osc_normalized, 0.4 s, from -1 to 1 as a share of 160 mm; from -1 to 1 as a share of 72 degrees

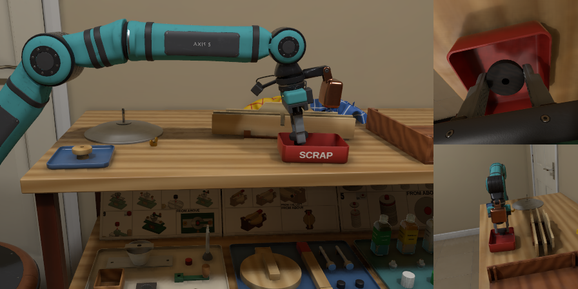R 1037 51 55, 21 1 -98, -5 100 0, 46. Camera 885 -959 340, -5 95 -30, 100 6 1

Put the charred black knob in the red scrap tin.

[0.002, -0.001, -0.071, 0.000, 0.000, 0.000, 0.35]
